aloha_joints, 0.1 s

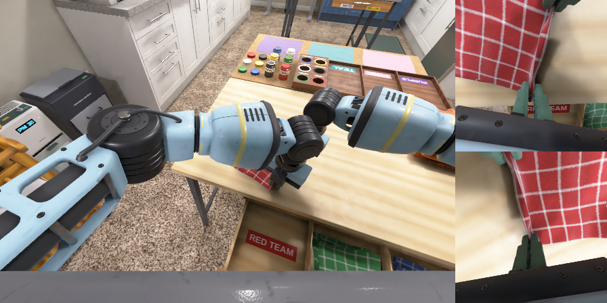R joints 107 41 -93 92 80 -77 -90, 548 -216 785, 3 4 -100, 60 79 5, 3. L joints 109 -13 -100 69 82 -81 46, 450 -142 785, 2 3 -100, -61 -79 -4, 10. Torso joints 378. Base. Head 0 53. Camera 199 0 1272, 61 0 -80, 0 -100 0
[1.911, -0.226, -1.740, 1.209, 1.435, -1.418, 0.810, 0.09, 1.870, 0.709, -1.619, 1.612, 1.399, -1.346, -1.569, 0.03, 0.378, 0.000, 0.000, 0.000, 0.000, 0.921]

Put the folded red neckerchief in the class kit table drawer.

[1.908, -0.220, -1.741, 1.245, 1.431, -1.418, 0.692, 0.05, 1.857, 0.783, -1.616, 1.713, 1.375, -1.360, -1.391, 0.01, 0.378, 0.000, 0.000, 0.000, 0.000, 0.921]
